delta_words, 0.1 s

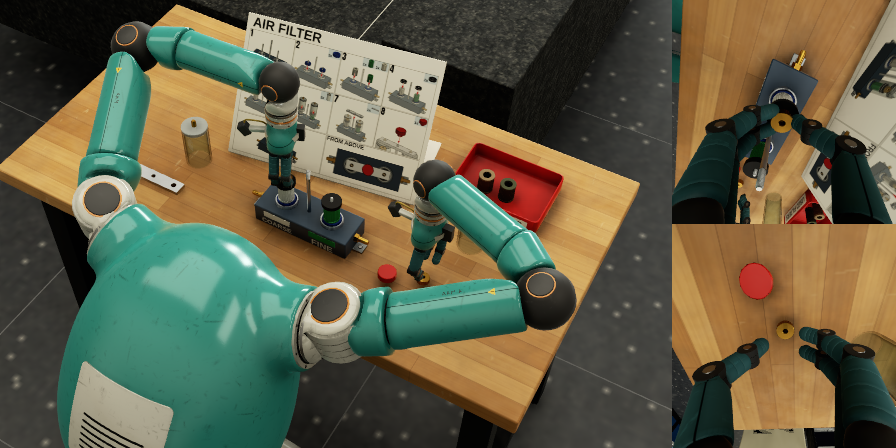R 169 1441 1100, 0 100 0, 50 0 87, 33, tips 0 -25 145, 12 25 147, -12 24 147. L -97 1374 1270, 0 100 0, 16 0 99, 13, tips 0 15 144, 12 -13 146, -12 -15 146. Base. Camera 2337, 0 77 64, 100 0 0

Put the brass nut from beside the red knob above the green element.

R right 0 close 1t500500500i500500500m500500499 L right 1 up 1 near 1 cw 18 close 12t500465478i500527486m500529485 B500500500
